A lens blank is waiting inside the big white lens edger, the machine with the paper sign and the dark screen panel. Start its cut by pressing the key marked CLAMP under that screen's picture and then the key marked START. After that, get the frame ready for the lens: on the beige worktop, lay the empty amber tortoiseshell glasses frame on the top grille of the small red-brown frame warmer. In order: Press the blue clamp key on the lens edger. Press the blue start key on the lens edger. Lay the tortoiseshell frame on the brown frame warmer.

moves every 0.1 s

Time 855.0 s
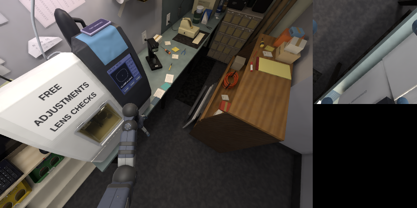C561 R468679307500600500419500559150t500414647i586500647m500586647r414500647e468628241 E536561

hold
B501496500
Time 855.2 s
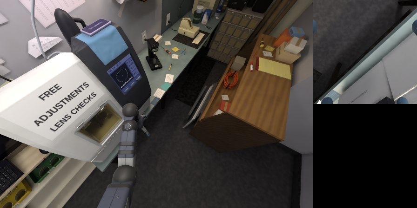C561 R468679307500600500419500559150t500414647i586500647m500586647r414500647e468628241 E536561

B503485500
B505470500
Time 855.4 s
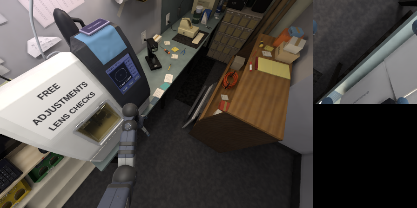C560 R467679307500600500419500559150t500414647i586500647m500586647r414500647e467628242 E536561

B508456500
B510447500
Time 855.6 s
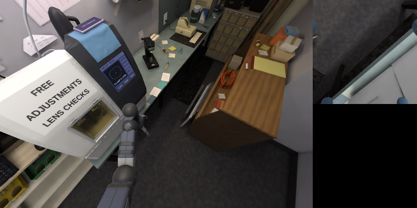C561 R468679307500600500419500559150t500414647i586500647m500586647r414500647e465628243 E536561

B510443500
B510443500
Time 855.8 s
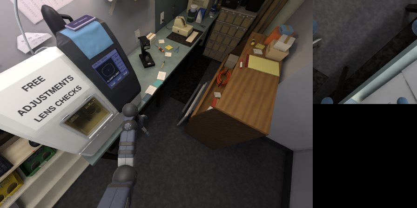C561 R468679307500600500419500559150t500414647i586500647m500586647r414500647e465628243 E536561

B509448500
B508457500
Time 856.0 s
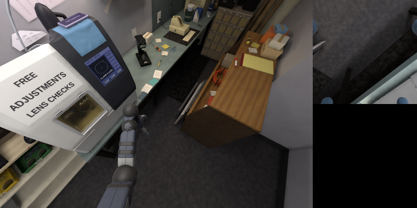C561 R468679307500600500419500559150t500414647i586500647m500586647r414500647e466628242 E536561

B506469501
B503484501
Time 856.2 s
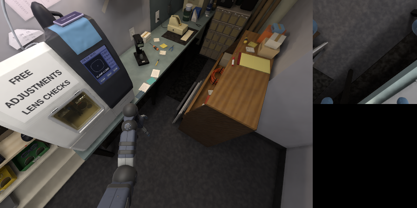C561 R468679307500600500419500559150t500414647i586500647m500586647r414500647e467628242 E536561

hold
hold
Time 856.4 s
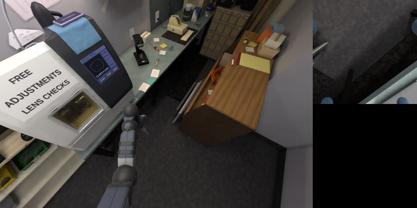C561 R468679307500600500419500559150t500414647i586500647m500586647r414500647e468628241 E536561

hold
hold
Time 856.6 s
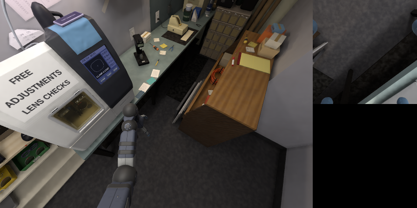C561 R468679307500600500419500559150t500414647i586500647m500586647r414500647e468628241 E536561

hold
Rt500501501i499500500m500499500r501500500
Rt500521507i492501504m500492504r508501504
Rt500554510i470502509m500470509r530502509
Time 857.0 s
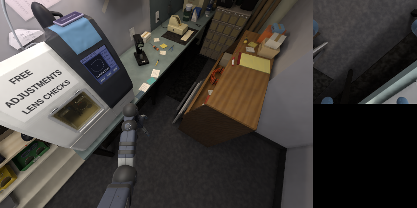C561 R468679307500600500419500559149t500419649i584500647m500584647r416500647e468628241 E536561

Rt500581500i448504509m499448509r552502509
Rt500593475i446504505m499446505r554502505
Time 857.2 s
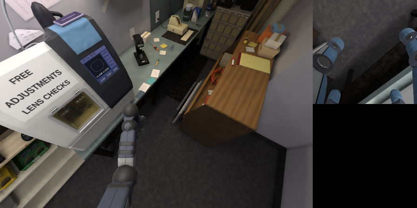C561 R468679307500600500419500559079t500465657i560502655m500560655r440502655e468628241 E536561

Rt500564474i464502501m499464501r536501501
Ri483501499m500484499r516501499
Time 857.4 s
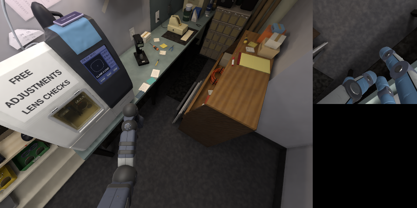C561 R468679307500600500419500559000t500520638i531504657m499531657r469502657e468628241 E536561

Rt500507494m500494499r506500499
Rt500500499i494499496m500491496r505500496
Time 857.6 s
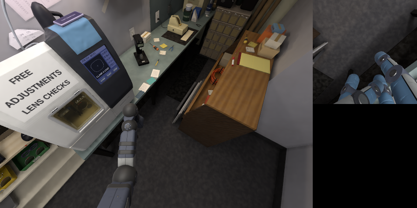C561 R468679307500600500419500559000t500524635i526504656m499531657r474503656e468628241 E536561

Rt500490507i492498484m501487484r508499483
Rt500481511i496496465m501490465r507498465
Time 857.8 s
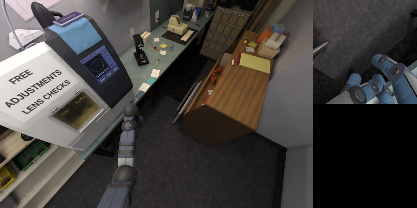C561 R468679307500600500419500559000t500521636i518503651m499525653r481502651e468628241 E536561

Rt500480510i503497458m501495456r497498459
Rt500484508i508498473m501496463r493498473
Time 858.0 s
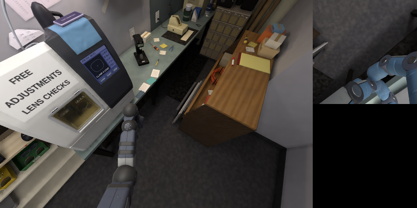C561 R468679307500600500419500559000t500513641i515501624m500525632r485501624e468628241 E536561

Rt500492504m500497477r493499488
Rt500495501i505500497m500504494r495500497
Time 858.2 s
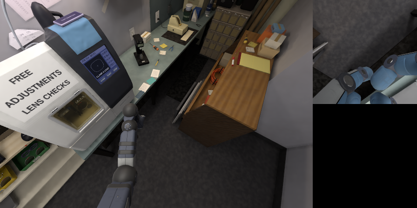C561 R468679307500600500419500559001t500504646i521500612m500521610r480500612e468628241 E536561

Rt500496501i502500496m500502498r497500497
R500500502501500500500r498500497
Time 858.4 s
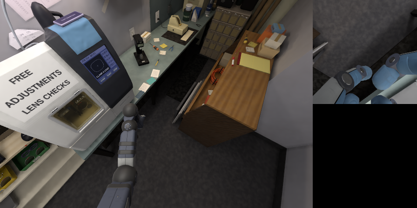C561 R468679307500600500419500559005t500501646i523500610m500523609r478500611e468628241 E536561

R501498508503501499500
R501495516507502499500
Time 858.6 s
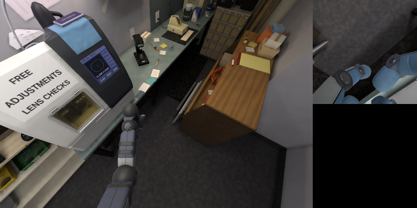C561 R468679309501600502420499560006t500500647i523500609m500523608r477500609e468627242 E536561

R501492524510504499500
R501490529512505499500
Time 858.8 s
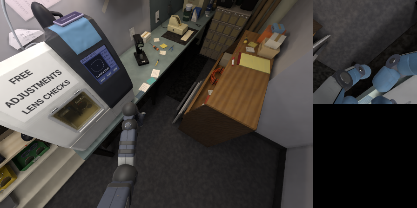C561 R468677314501600509421496562006t500500647i523500608m500523608r477500609e468627242 E536561

R500486534515505500500
R497484536517505502500
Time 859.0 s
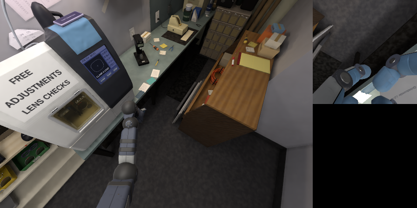C561 R468674321502598519424489564006t500500647i523500608m500523608r477500609e469626244 E536561

R495482537517505503500
R493480536517504504500
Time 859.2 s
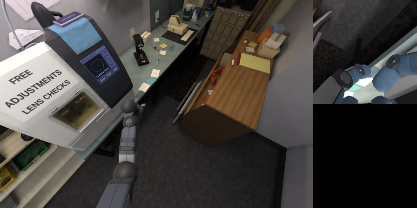C561 R467670330501595531426480565006t500500647i523500608m500523608r477500609e469625245 E536561

R491479534516504506500e505495507
R487478531515503507500
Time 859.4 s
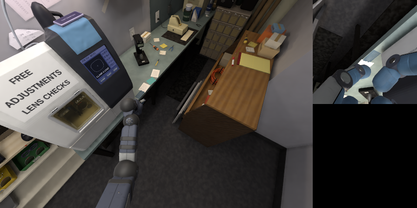C561 R465666337499591542429470564006t500500647i523500608m500523608r477500609e470624247 E536561

R486476530515502509500
R482476528515501510500
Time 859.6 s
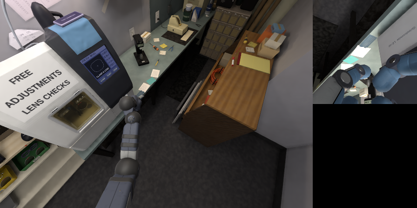C561 R462660344494585552433459561006t500500647i523500608m500523608r477500609e471622248 E536561

R481474526514501511500
R478473523513500512500
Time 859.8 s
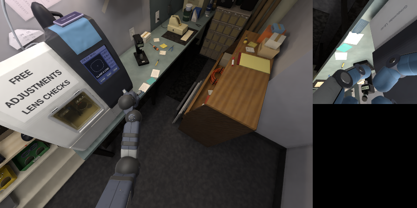C561 R458654350489579560437447557006t500500647i523500608m500523608r477500609e471621249 E536561

R478473519512499514500
R477472516511498515500
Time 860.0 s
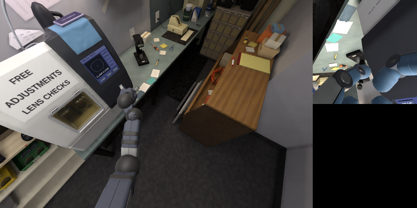C561 R453648354481572567442437551006t500500647i523500608m500523608r477500609e472620251 E536561

R475472513509497515500
R473472510508496515500
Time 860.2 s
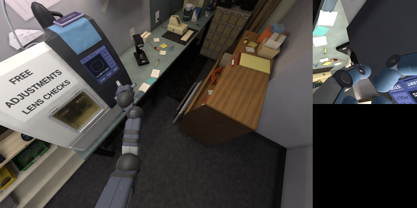C561 R447642358472564571449427546006t500500647i523500608m500523608r477500609e472619252 E536561

R473473506507495516500
R474474504506495516500
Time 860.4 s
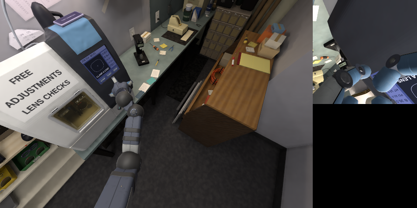C561 R441636359463557574456420540006t500500647i523500608m500523608r477500609e473618253 E536561

R476477501504495514500
R477480500503494513500
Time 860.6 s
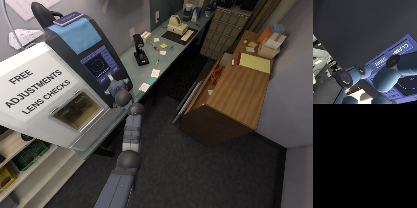C561 R435630360455550574464414536006t500500647i523500608m500523608r477500609e473617254 E536561

R480484499502495511500
R484488499501496509500
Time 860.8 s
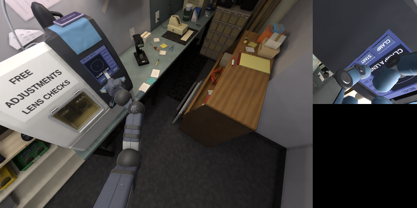C561 R431627359448545573470411533006t500500647i523500608m500523608r477500609e473616255 E536561

R487493500501497506500
R490496501501498504500
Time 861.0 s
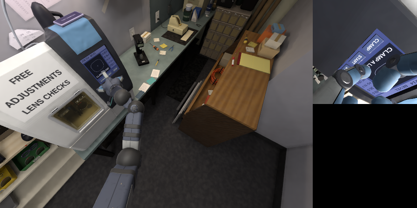C561 R428625359445542572473409532006t500500647i523500608m500523608r477500609e473615256 E536561

R493498501
hold
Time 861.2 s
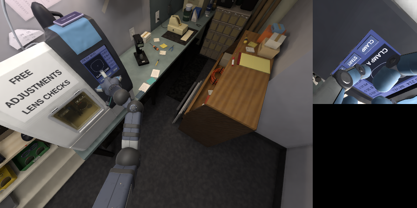C561 R426624359443541572475409532006t500500647i523500608m500523608r477500609e472615256 E536561

hold
hold
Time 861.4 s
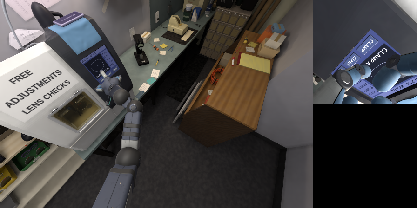C561 R426624360443541572475409532006t500500647i523500608m500523608r477500609e472615256 E536561

R496505504
R490509509
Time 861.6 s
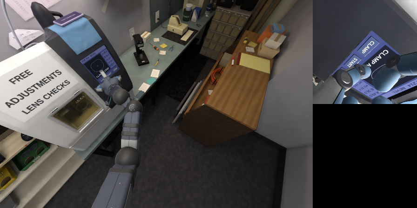C561 R425626361443541572475409532006t500500647i523500608m500523608r477500609e472615257 E536561

R486511512
R487512512499500500500
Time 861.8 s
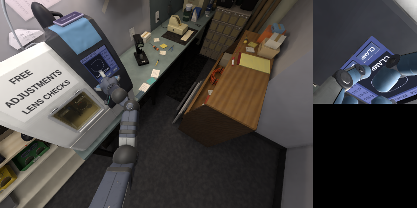C561 R422628363443541571475409532006t500500647i523500608m500523608r477500609e470613258 E536561

R488510511
R490507509
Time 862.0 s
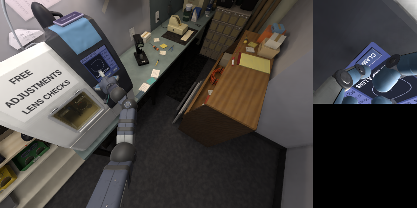C561 R419630366443541571475409532006t500500647i523500608m500523608r477500609e468611259 E536561

R491506506
R492504505
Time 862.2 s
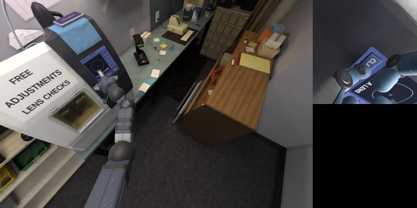C561 R417631367443541571475409532006t500500647i523500608m500523608r477500609e467610260 E536561

R493503504
R496502502
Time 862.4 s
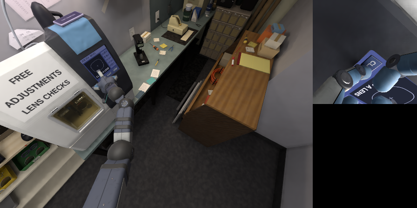C561 R417632368443541571475409533005t500502646i523500608m500523608r477500609e466610261 E536561

R502498499
R508495497
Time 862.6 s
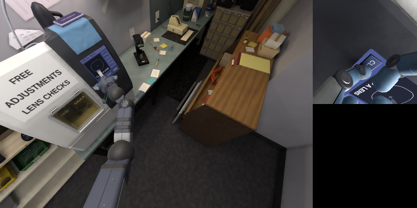C561 R417631367443541571475409532006t500501646i523500608m500523608r477500609e466610261 E536561

R516495503t500498501
R520496512t500499500
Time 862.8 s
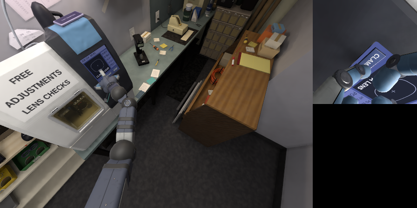C561 R421630368443541571475409532007t500500647i523500608m500523608r477500609e468610261 E536561

R520497521
R515500524500499500500
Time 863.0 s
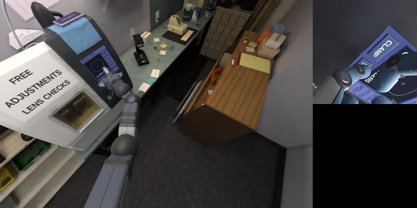C561 R425630373443541571475409532007t500500646i523500608m500523608r477500609e470605265 E536561

R510501519
R504501511
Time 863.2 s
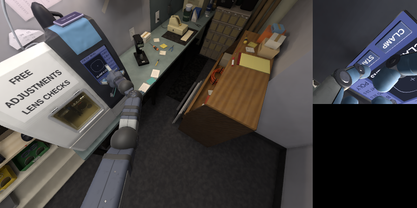C560 R427630377442541571475409532007t500500646i523500608m500523608r477500609e472597269 E536561

hold
hold
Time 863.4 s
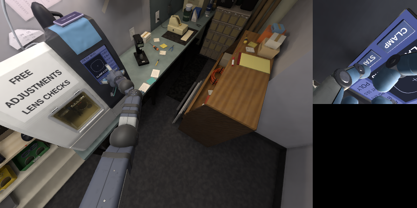C561 R427630377442541571475409532007t500499646i523500608m500523608r477500609e472594271 E536561

hold
hold
R495503504500501500500
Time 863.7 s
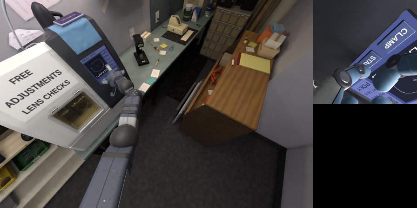C561 R427630377443541571474409532007t500499646i523500608m500523608r477500609e472594271 E536561

R491505507
R491503506
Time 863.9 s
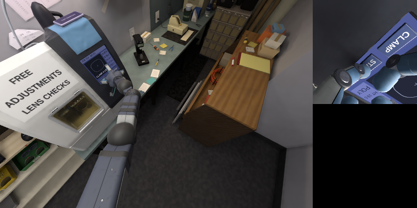C561 R425631379443541571475409532007t500500646i523500608m500523608r477500609e470590273 E536561

R497501503
R501498499t500499501
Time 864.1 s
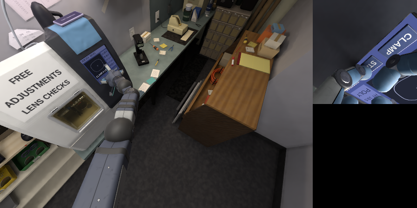C561 R424632379443541571475409532005t500502645i523500608m500523608r477500609e470586274 E536561

R506495496
R515495493501501498500t500499502
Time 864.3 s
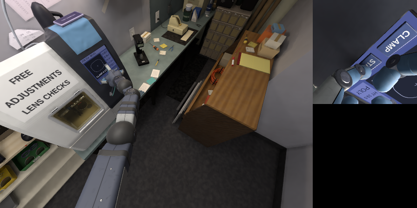C561 R425631378443541571475409532006t500500646i523500608m500523608r477500609e471592272 E536561

R524494494503502497500t500499501
R533499494505503493500
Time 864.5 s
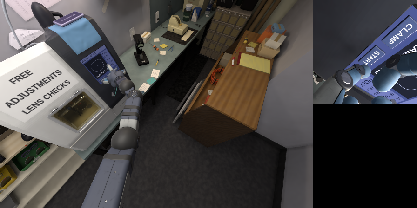C561 R430630377445541573473409531007t500500647i523500608m500523608r477500609e473598269 E536561

R540503496506505489500
R542507496507506486500
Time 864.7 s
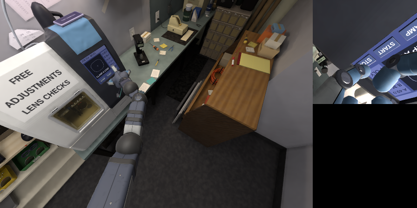C561 R439630376451542576467410528007t500500647i523500608m500523608r477500609e475604265 E536561

R543509495507507485500
R542510492506507484500
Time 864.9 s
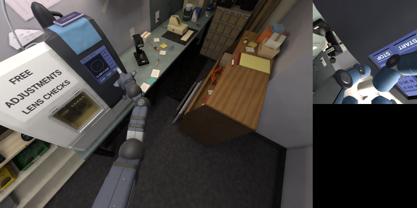C561 R448632375460543581458413526007t500499647i523500608m500523608r477500609e477609261 E536561

R541511490505508484500
R541511487504508484500
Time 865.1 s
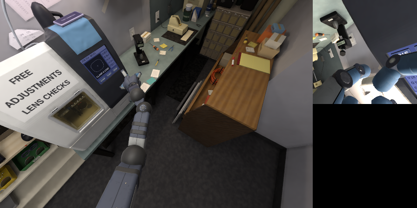C561 R458634373469544584449418525007t500499647i523500608m500523608r477500609e477615256 E536561

R541512483503508483500
R540513478501507483500
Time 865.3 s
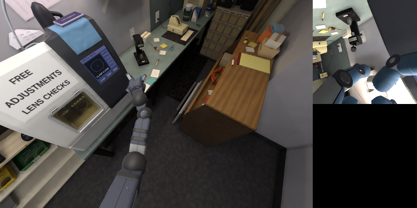C561 R467637370480546587441424526007t500499647i523500608m500523608r477500609e478620251 E536561

R539514473500507483500t500501500
R538514469498506483500
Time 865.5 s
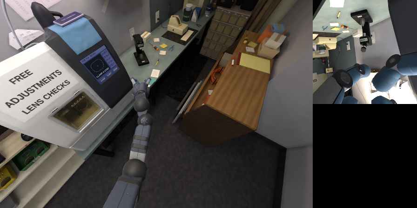C561 R476640364490548587433432529007t500500647i523500608m500523608r477500609e477624245 E536561

R535515465496506484500
R531516462495505485500
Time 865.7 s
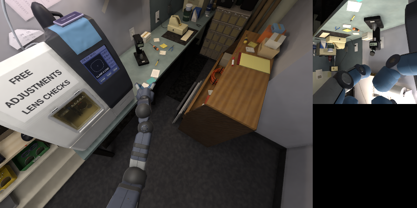C561 R484643356499551586426441534006t500500647i523500608m500523608r477500609e477629239 E536561

R527517458494504486500
R523516456493503487500
